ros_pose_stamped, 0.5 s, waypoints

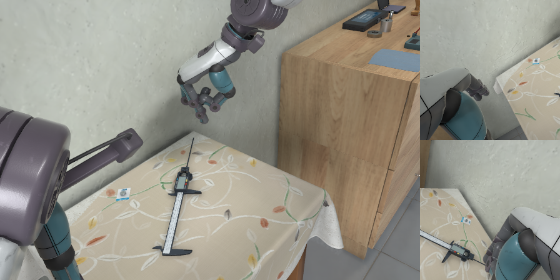R 816 -287 882, 0 0 -100, 84 55 0, 0, tips 30 54 100, 26 60 154, 9 55 93. L 680 126 914, 0 0 -100, -100 0 0, 119, tips 21 14 152, 30 -130 154, 6 -130 154. Camera 340 172 1261, 59 -58 -56, -73 -67 -8
right_pose: {position: {x: 0.8155, y: -0.2868, z: 0.8822}, orientation: {x: 0.476, y: 0.879, z: 0.001, w: 0.002}}
right_gripper: {position: 0.0000}
right_thumb: {thumb_x: 0.0299, thumb_y: 0.0542, thumb_z: 0.0999}
right_index: {index_x: 0.0258, index_y: 0.0597, index_z: 0.1536}
right_middle: {middle_x: 0.0087, middle_y: 0.0546, middle_z: 0.0931}
left_pose: {position: {x: 0.6796, y: 0.1264, z: 0.9140}, orientation: {x: 0.707, y: -0.707, z: 0.000, w: 0.000}}
left_gripper: {position: 0.1190}
left_thumb: {thumb_x: 0.0215, thumb_y: 0.0135, thumb_z: 0.1519}
left_index: {index_x: 0.0299, index_y: -0.1296, index_z: 0.1536}
left_middle: {middle_x: 0.0058, middle_y: -0.1301, middle_z: 0.1545}

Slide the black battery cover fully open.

finished: true
